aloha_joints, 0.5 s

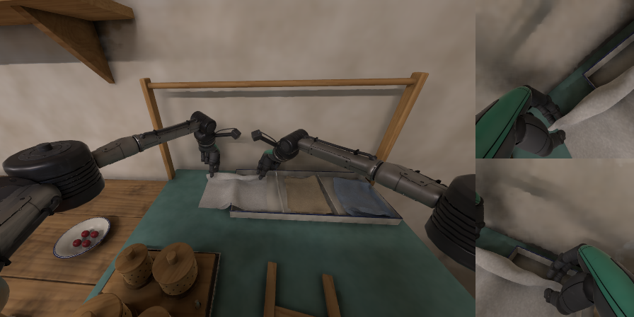R joints 94 10 -92 54 80 -48 48, 675 57 44, -10 33 -94, 99 13 -6, 16, tips 15 32 124, 24 63 125, 6 63 125, -10 41 61, -21 40 55. L joints 97 34 -92 61 75 -75 35, 652 242 44, -30 5 -95, -95 -13 29, 16, tips 15 -32 124, 24 -61 125, 6 -63 125, -10 -40 62, -22 -40 56. Torso joints 245. Base. Head 13 24. Camera 146 20 431, 83 20 -51, 22 -98 -3
[1.689, 0.589, -1.598, 1.067, 1.314, -1.301, 0.612, 0.16, 0.015, -0.032, 0.124, 0.024, -0.061, 0.125, 0.006, -0.063, 0.125, -0.010, -0.040, 0.062, -0.022, -0.040, 0.056, 1.634, 0.175, -1.613, 0.949, 1.390, -0.838, 0.841, 0.17, 0.015, 0.032, 0.124, 0.024, 0.063, 0.125, 0.006, 0.063, 0.125, -0.010, 0.041, 0.061, -0.021, 0.040, 0.055, 0.245, 0.000, 0.000, 0.000, 0.219, 0.419]

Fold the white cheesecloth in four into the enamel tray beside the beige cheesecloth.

[1.688, 0.588, -1.598, 1.064, 1.314, -1.300, 0.611, 0.29, 0.015, -0.025, 0.124, 0.023, -0.069, 0.125, 0.006, -0.068, 0.125, -0.010, -0.040, 0.066, -0.021, -0.040, 0.059, 1.632, 0.169, -1.611, 0.937, 1.392, -0.837, 0.833, 0.30, 0.015, 0.025, 0.124, 0.024, 0.068, 0.125, 0.007, 0.068, 0.125, -0.010, 0.041, 0.066, -0.021, 0.039, 0.060, 0.245, 0.000, 0.000, 0.000, 0.219, 0.419]
